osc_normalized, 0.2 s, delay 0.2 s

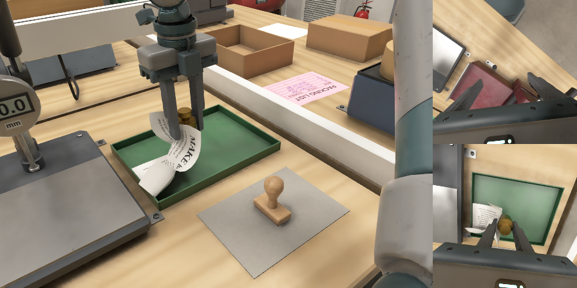R 372 -634 80, -1 0 -100, -69 -72 1, 42. L 678 -80 245, 0 0 -100, 0 100 0, 128. Camera 213 -121 409, 16 -81 -57, -98 -17 -3

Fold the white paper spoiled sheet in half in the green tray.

[-0.093, -0.107, -0.015, 0.000, 0.000, 0.000, 0.50, -0.001, -0.002, 0.001, 0.000, 0.000, 0.000, -1.00]
